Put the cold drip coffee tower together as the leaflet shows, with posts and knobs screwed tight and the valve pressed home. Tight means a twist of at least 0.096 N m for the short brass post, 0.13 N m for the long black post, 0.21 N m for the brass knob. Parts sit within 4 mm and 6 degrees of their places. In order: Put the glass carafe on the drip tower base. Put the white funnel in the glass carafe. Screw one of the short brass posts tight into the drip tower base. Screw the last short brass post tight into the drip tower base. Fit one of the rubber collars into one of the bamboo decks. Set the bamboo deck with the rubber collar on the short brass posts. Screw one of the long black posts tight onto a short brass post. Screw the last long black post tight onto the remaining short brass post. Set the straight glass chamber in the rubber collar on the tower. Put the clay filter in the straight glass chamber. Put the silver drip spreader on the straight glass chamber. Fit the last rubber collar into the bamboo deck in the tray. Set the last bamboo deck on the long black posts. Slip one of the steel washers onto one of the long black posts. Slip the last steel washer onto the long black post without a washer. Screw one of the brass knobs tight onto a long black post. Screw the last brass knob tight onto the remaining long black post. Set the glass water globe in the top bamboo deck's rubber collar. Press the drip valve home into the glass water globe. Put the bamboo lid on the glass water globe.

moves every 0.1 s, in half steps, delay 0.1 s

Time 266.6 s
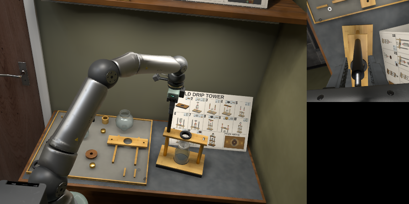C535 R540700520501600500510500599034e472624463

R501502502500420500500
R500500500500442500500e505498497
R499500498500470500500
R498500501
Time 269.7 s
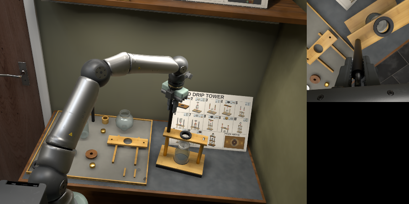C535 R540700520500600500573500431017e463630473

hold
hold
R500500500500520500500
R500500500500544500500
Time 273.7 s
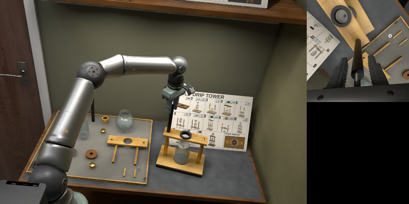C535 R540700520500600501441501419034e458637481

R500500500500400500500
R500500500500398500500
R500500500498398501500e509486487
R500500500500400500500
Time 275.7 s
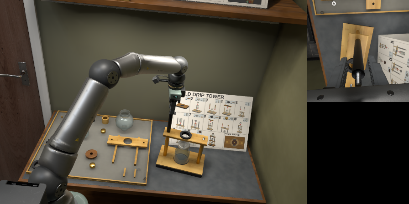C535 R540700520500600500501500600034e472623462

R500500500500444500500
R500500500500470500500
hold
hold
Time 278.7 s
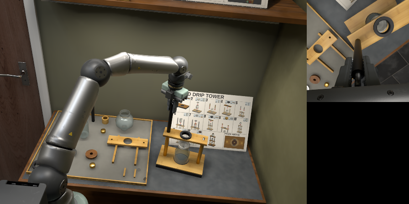C535 R540700520500600500577500436017e463630474

hold
hold
R500500500500520500500
R500500500500544500500
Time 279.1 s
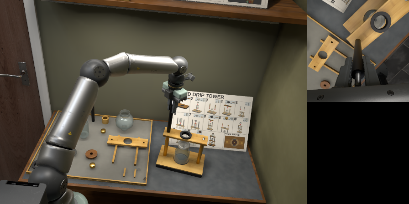C535 R540700520500600500564500423017e462630474

R500500500500568500500
R500500500500584500500
R500500500500592500500e486518518
R500500500500594500500
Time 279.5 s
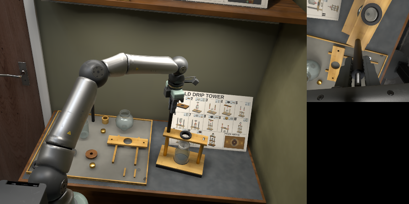C535 R540700520500600500529500404017e461632476

R500500500500594500500
R500500500500594500500
R500500500500594500500e488518518
R500500500500594500500
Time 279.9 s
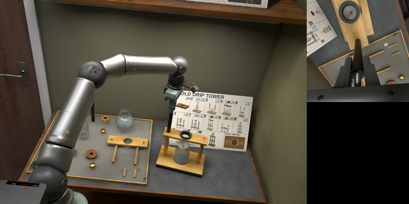C535 R540701520500600500459500409017e459636480

R500500500500596500500
R500500500500596500500
R500502500500594500500e491522515
R500502500500594500500
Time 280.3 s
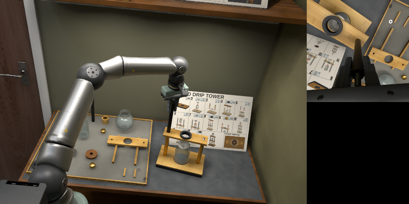C535 R540701520500600501409500459017e457640483

R500502500500594500500
R500502500500590500500
R500500500500574500500e494518510
R500500500500554500500
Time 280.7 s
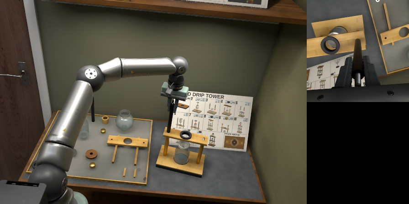C535 R540701520500600501407500537017e456644486

R500500500500530500500
hold
hold
R500500500500500500517
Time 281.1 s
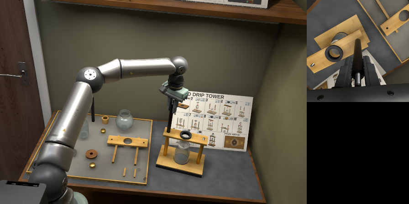C535 R540701520500600501420500560017e456646487

hold
hold
hold
R500500500500496500500
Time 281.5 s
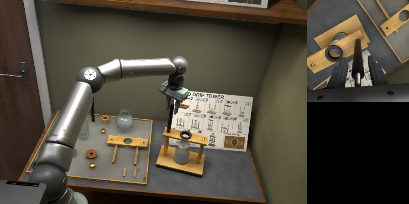C535 R540701520500600501420500560034e456646487

R500500500500478500500
R500500500500456500500
R500500500500430500500
R500500500500408500500e502486491
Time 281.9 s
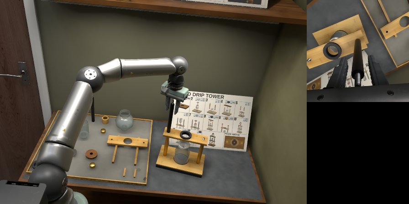C535 R540701520500600501411500545034e456644486

R500500500500400500500
R500502500500400500500
R500500500500400500500
R500498500500400500500e505482486
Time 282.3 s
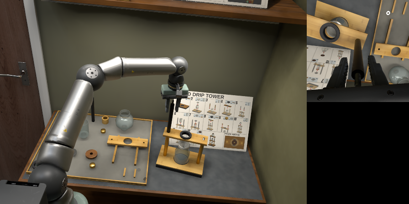C535 R540701520500600501403500474034e457640484

R500500500500398500500
R500500500500398500500
R499500498500398500500e507484486
R500500500500400500500
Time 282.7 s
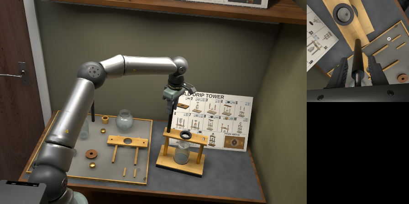C535 R540701520500600500449500414034e459636480

R501500502500400500500
R500498500500400500500
R499500498500400500500
R500500500500400500500e507486486
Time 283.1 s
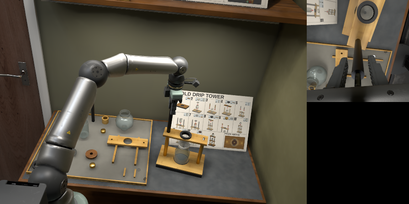C535 R540701520499600500524500403034e461632476

R500500500500400500500
R501500502500398500500
R500500500500398500500
R500500500499400498500
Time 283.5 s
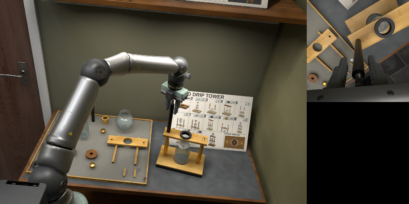C535 R540701521500600500585500447034e464629473

R500500500499400498500e509490485
R500500500500400500500
R502500499500400500500
R499498498500398500500
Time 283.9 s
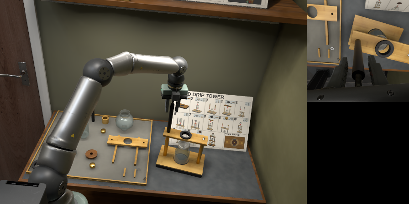C535 R540701520500600500598500521034e467626469

R500498500500398500500
R500500500500400500500e511494487
R500500500500400500500
R498500501500400500500
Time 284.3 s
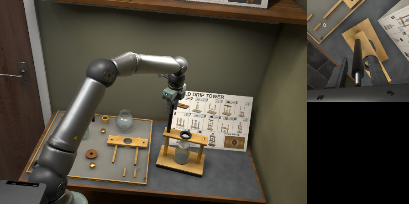C535 R540701520500600500555500583034e470624465

R502500499500400500500
R500500500500402500500
R500500500500420500500
R500500500500444500500
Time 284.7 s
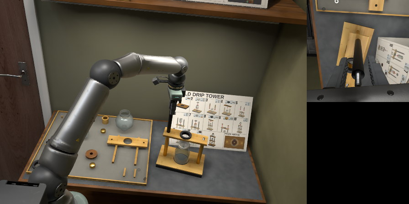C535 R540701520500600500482500598034e474623461

R500500500500470500500
hold
hold
hold
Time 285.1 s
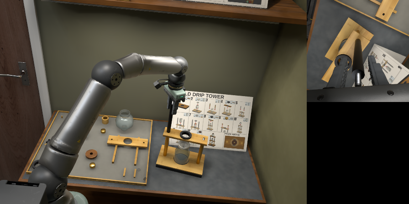C535 R540701520500600500457500590034e475623460

R500500500500500500466
hold
hold
hold
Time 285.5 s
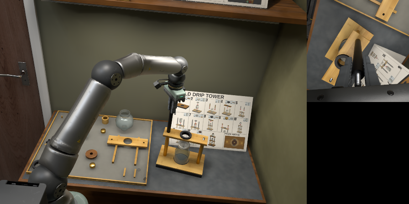C535 R540701520500600500457500590017e475623460

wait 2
R500500500500518500500e492502508
R500500500500540500500
R500500500500560500500
R500500500500576500500
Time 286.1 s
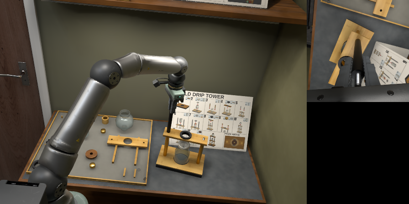C535 R540701520500600500476500597017e474623461

R500500500500582500500
R500500500500584500500
R500502500500584500500
R500502500500584500500e484508517
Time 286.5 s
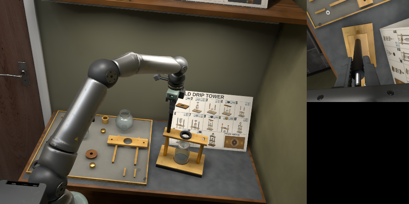C535 R540701520500600500538500593017e471624464

R500502500500584500500
R500502500500584500500
R502502499500584500500
R500502500500580500500
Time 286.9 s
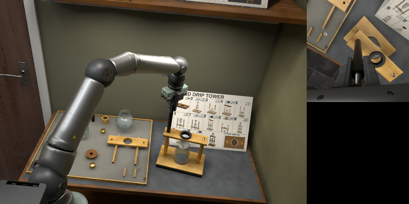C535 R540701520500600500581500558017e468625467

R500502500500566500500
R500500500500548500500e489506513
R502500499500526500500
hold
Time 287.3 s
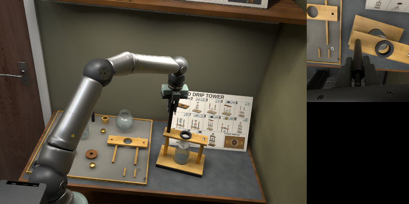C535 R540701520500600500600500510017e466627470

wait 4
R501502498
hold
hold
R502502499500518500500
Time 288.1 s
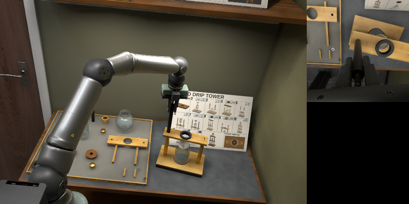C535 R540701520500600500600500509017e466627470

R502502499500540500500
R501502498500560500500
R501502498500576500500
R502502499500584500500
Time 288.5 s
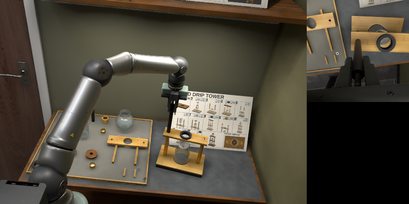C535 R540701520500600500598500482017e465628471

R502502499500586500500e486516518
R502502499500586500500
R502502499500586500500
R502502499500586500500
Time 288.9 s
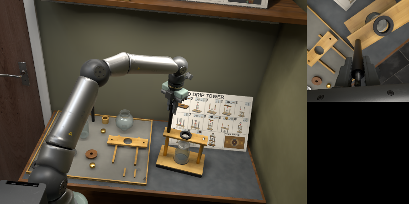C535 R540701520500600500574500433018e463630474

R502502499500588500500
R502502499500588500500e490518517
R500502500500582500500
R500502500500566500500
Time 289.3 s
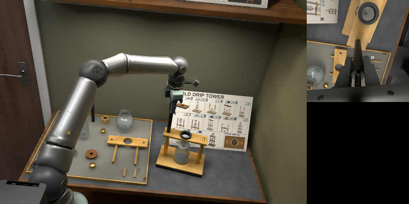C535 R540701520500600500510500401018e461633477

R499502498500548500500
R500502500500528500500
R500502500
hold
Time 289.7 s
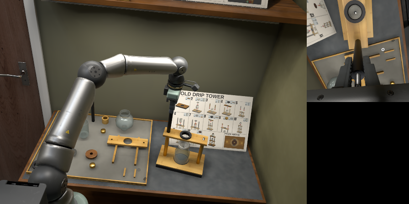C535 R540701520500600500474500404018e459635479

hold
hold
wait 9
R500502500500508500500
R500502500500518500500
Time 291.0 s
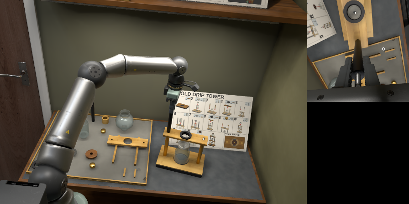C535 R540701520500600500472500404017e459635479

R500502500500530500500
R500502500500538500500
R500502500500540500500e494512510
R500502500500540500500
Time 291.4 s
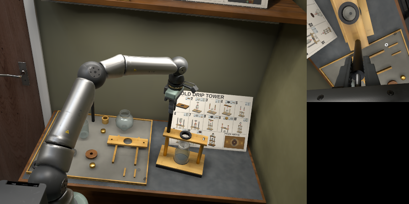C535 R540701520500600500453500412018e459636480

R500502500500542500500
R500502500502542499500
R500502500502542499500
R501502502500540500500
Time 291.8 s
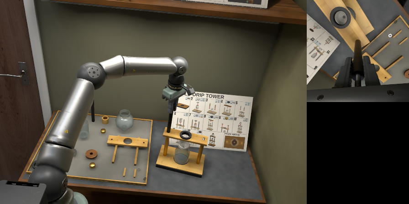C535 R540701520500600500429500430018e458638481

R501502502500532500500
R500502500502524499500
R498502501502514499500
hold
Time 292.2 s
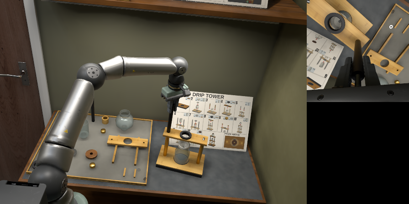C535 R540701520500600500414500449018e458639482

R501502502
hold
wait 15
R500502500500500500523
hold
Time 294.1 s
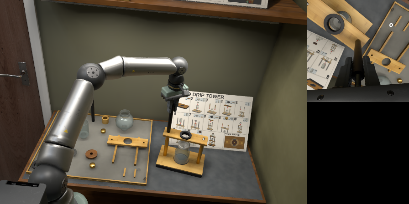C535 R540701520500600500413500452017e458639482

hold
hold
hold
hold
R500486500500490500500e500498500
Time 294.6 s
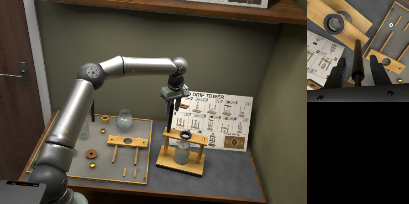C535 R540701520500600500412500452040e458639482

R500470500500480500500
R500454500500472500500
R500444500500464500500
R499438502500460500500
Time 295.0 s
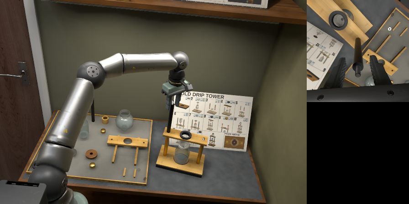C535 R540693520500600500422500437040e458637481

R496440501500460500500
R483456505500456500500
R467474509500450500500e477482491
R450490513500444500500
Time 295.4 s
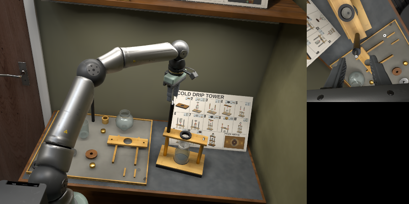C535 R537682521500600501447501415040e459632477

R441500513500442500500
R438504514500442500500
R436506517498442501500
R438506516498440501500
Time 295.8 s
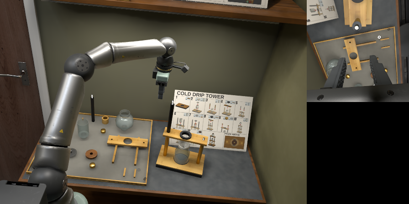C535 R525682524500600501488501401040e450626474

R438504516500440500500
R438506516500442500500e461480485
R436510517500442500500
R431516522500448500500
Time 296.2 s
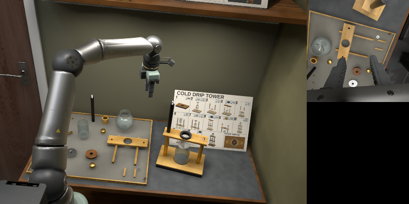C535 R511684528500600500534500406040e441621471

R428520527500456500500
R426528532498462501500
R424534532498464501500
R424534532500464500500e465504501
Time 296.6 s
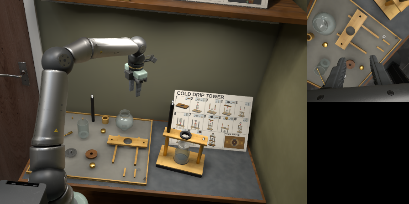C535 R495689534500600500563500422040e434618468

R426534532500462500500
R425536530500462500500
R425534530500464500500
R425534530500464500500
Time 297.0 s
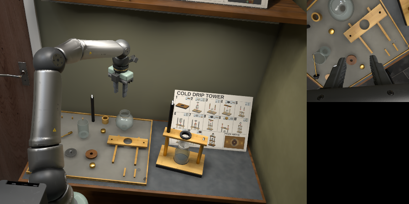C535 R480696540500600500581500441040e427619468

R425536530500464500500
R425534530500464500500
R425534530500464500504e472514511
R426534532501462502500
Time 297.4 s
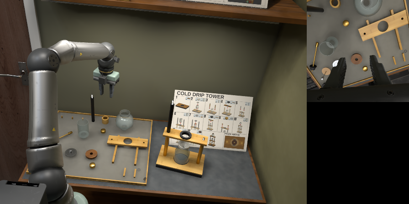C535 R463704546500600499594499465040e422621469

R428534531501464502497
R443526525500472500500
R457518517500480500500
R478508510502488499500
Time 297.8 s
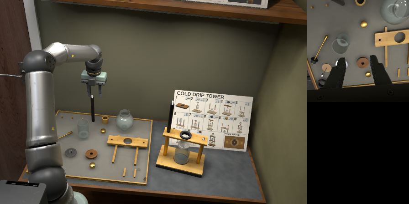C535 R448711553500600499600500491041e417625472

hold
hold
hold
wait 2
B500496500
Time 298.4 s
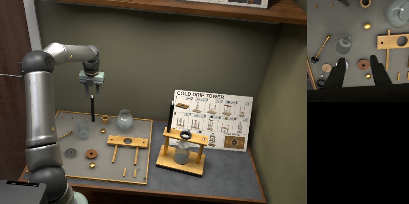C535 R445712554500600500600500496041e416625472

B500483500
B500468500
B500458500
B500459500
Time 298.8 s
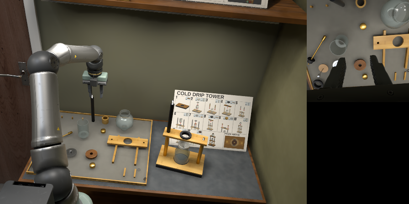C535 R452712554501600500600499496041e423625472

B500469500
B500486500
hold
hold
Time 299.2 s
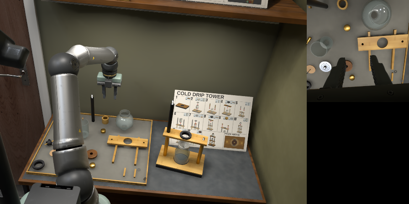C535 R466712553500600500600500496041e437625471

hold
hold
hold
R487504514
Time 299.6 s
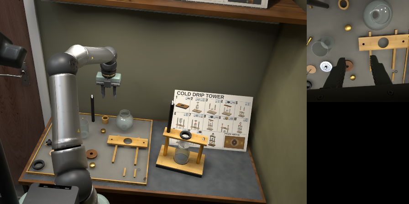C535 R465712553500600500600500496041e436625471

R475510529
R458518546
R449522559
R444524564
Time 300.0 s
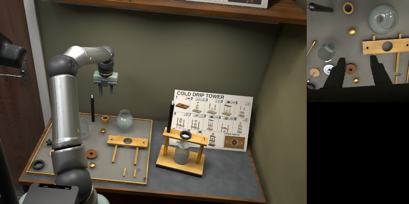C535 R460713559501600500600499496041e435630475

R443526566
R444526564
R448526561
R454528553
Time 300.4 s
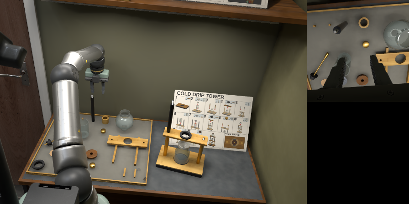C535 R447719573501600500600499496041e434644485

R466532544
R479530530
R488522518
R494512508
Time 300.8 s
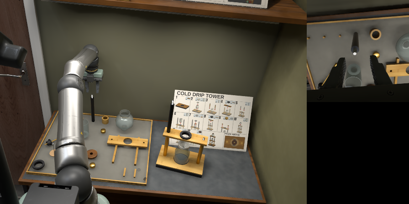C535 R440725583501600500600499496041e436660492

hold
hold
hold
hold
hold
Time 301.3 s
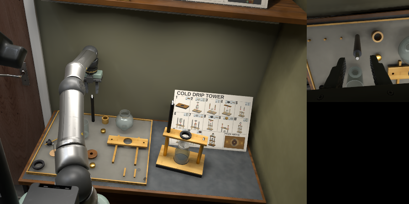C535 R439727584500600500600500496041e437662493

R501498502
hold
R500500500
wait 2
R500512500500500500497
